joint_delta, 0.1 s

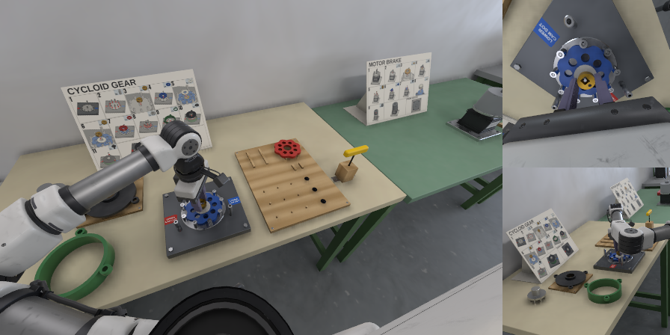R joints -64 93 82 129 83 94 54, 610 -3 51, 0 0 -100, -87 49 0, 30. Torso joints 605. Base. Camera 246 -27 535, 66 -24 -72, -34 -94 0

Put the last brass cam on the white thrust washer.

R499497507502507496500470 B500500500
